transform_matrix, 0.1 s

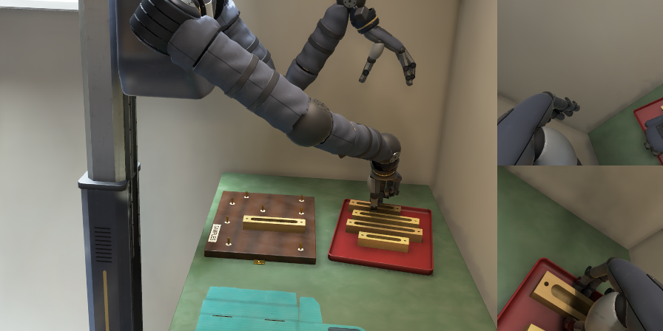R 536 123 20, 0 0 -100, 21 98 0, 31, tips 15 23 124, 24 68 125, 6 68 125, -10 40 65, -21 40 59. L 542 223 331, 0 0 -100, -100 0 0, 96, tips 15 12 123, 21 -106 124, 4 -106 125, -13 -107 122, -28 -104 102. Camera 318 -1409 683, -7 93 -35, 100 8 4
right matrix: -0.978 0.211 0.002 0.536 0.211 0.978 0.001 0.123 -0.002 0.001 -1.000 0.020; gripper: 0.031; thumb: 0.015 0.023 0.124; index: 0.024 0.068 0.125; middle: 0.006 0.068 0.125; ring: -0.010 0.040 0.065; little: -0.021 0.040 0.059
left matrix: 0.000 -1.000 -0.001 0.542 -1.000 0.000 0.000 0.223 0.000 0.001 -1.000 0.331; gripper: 0.096; thumb: 0.015 0.012 0.123; index: 0.021 -0.106 0.124; middle: 0.004 -0.106 0.125; ring: -0.013 -0.107 0.122; little: -0.028 -0.104 0.102

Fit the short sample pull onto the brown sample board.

right matrix: -0.978 0.211 0.002 0.536 0.211 0.978 0.000 0.123 -0.002 0.001 -1.000 0.023; gripper: 0.014; thumb: 0.017 0.042 0.119; index: 0.023 0.061 0.123; middle: 0.006 0.059 0.122; ring: -0.010 0.040 0.063; little: -0.020 0.040 0.056
left matrix: 0.000 -1.000 -0.001 0.542 -1.000 0.000 0.000 0.222 0.000 0.001 -1.000 0.331
